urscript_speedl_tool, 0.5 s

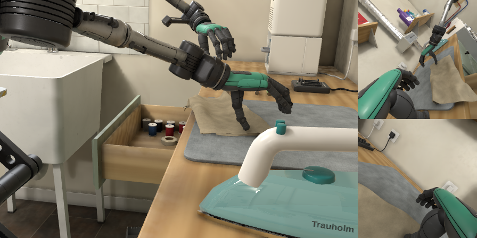R 197 255 836, 46 89 7, 87 -46 15, 75, tips 16 1 124, 21 91 126, 4 91 125, -12 91 122, -27 92 108. L 113 187 1150, 26 87 -42, -30 48 83, 62, tips 15 -8 125, 21 -86 125, 4 -85 125, -12 -86 121, -28 -88 109. Camera 471, 1 31 95, 100 -3 0

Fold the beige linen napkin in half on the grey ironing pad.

speedl(in_tool([-0.007, 0.031, 0.016, 0.00, 0.00, 0.00]), a=5) # right
rq_move(62) # right
set_thumb([-0.002, 0.004, 0.002]) # right
set_index([0.000, 0.000, 0.000]) # right
set_middle([0.000, 0.000, 0.000]) # right
set_ring([0.000, 0.000, 0.000]) # right
set_little([0.000, 0.000, 0.000]) # right
speedl(in_tool([0.000, 0.000, 0.000, 0.00, 0.00, 0.00]), a=5) # left
rq_move(90) # left
set_thumb([0.000, 0.000, 0.000]) # left
set_index([0.000, 0.000, 0.000]) # left
set_middle([0.000, 0.000, 0.000]) # left
set_ring([0.000, 0.000, 0.000]) # left
set_little([0.000, 0.000, 0.000]) # left
